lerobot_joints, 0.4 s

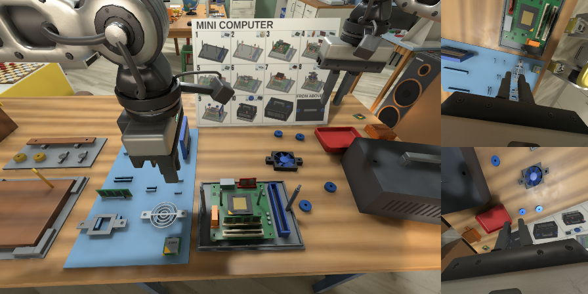R joints 107 53 -95 88 -80 99 -129, 480 -300 147, 0 0 -100, 27 96 0, 17. L joints 109 27 -92 119 -71 88 -4, 323 53 125, -1 0 -100, -100 7 1, 16. Torso joints 380. Base. Head -6 45. Camera 121 -8 371, 71 -7 -70, -10 -100 0
{"right_j1.pos": 107.2, "right_j2.pos": 53.0, "right_j3.pos": -94.7, "right_j4.pos": 87.7, "right_j5.pos": -79.8, "right_j6.pos": 99.4, "right_j7.pos": -129.2, "right_grip.pos": 15, "left_j1.pos": 109.5, "left_j2.pos": 27.2, "left_j3.pos": -92.5, "left_j4.pos": 118.5, "left_j5.pos": -71.2, "left_j6.pos": 87.7, "left_j7.pos": -3.5, "left_grip.pos": 14, "t1.pos": 380.2, "forward.pos": 0.0, "left.pos": 0.0, "turn_left.pos": 0.0, "pan.pos": -5.6, "tilt.pos": 44.6}

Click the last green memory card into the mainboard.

{"right_j1.pos": 107.3, "right_j2.pos": 53.0, "right_j3.pos": -94.7, "right_j4.pos": 87.8, "right_j5.pos": -79.9, "right_j6.pos": 99.4, "right_j7.pos": -129.2, "right_grip.pos": 15, "left_j1.pos": 106.2, "left_j2.pos": 45.3, "left_j3.pos": -94.9, "left_j4.pos": 123.0, "left_j5.pos": -77.0, "left_j6.pos": 89.5, "left_j7.pos": -16.5, "left_grip.pos": 14, "t1.pos": 380.1, "forward.pos": 0.0, "left.pos": 0.0, "turn_left.pos": 0.0, "pan.pos": -5.6, "tilt.pos": 44.6}
